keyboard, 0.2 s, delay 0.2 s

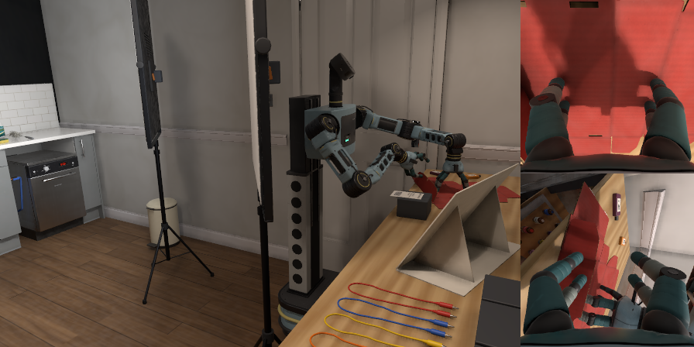R 754 480 1852, 80 47 38, 43 -88 20, 63, tips 19 -40 131, 19 40 131, -19 40 131, -19 -39 131. L 856 557 1743, 0 100 0, 99 0 -14, 112, tips 18 66 131, 19 -66 132, -19 -66 131, -19 66 132. Base. Camera 1392, -1 25 97, 100 4 0

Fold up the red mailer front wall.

R> a12 f3 w2 ring 0 -1 0
